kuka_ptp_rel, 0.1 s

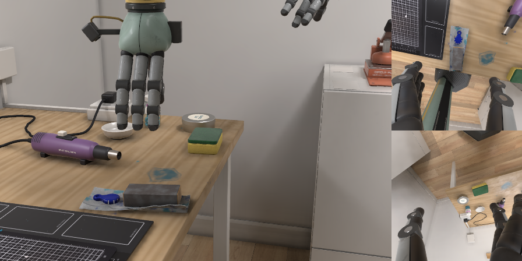R joints 109 39 -105 141 -70 -14 71, 419 -100 282, 33 18 -93, -50 87 -1, 126, tips 0 -76 145, 23 102 129, 0 74 147, -23 103 129. L joints 99 80 -118 142 -77 -14 -68, 296 339 173, 0 0 -100, 79 -61 0, 126, tips 0 76 145, 23 -74 147, 0 -74 147, -23 -74 147. Torso joints 786. Camera -371 639 366, 82 -48 -31, -50 -86 -1

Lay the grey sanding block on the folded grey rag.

R: PTP_REL {A1 -0.35, A2 -0.12, A3 -0.19, A4 -0.08, A5 0.10, A6 -0.47, A7 -0.06}
L: PTP_REL {A1 -1.38, A2 0.03, A3 1.13, A4 -0.17, A5 0.02, A6 -0.29, A7 -0.18}
SET_torso({t1 10.7})
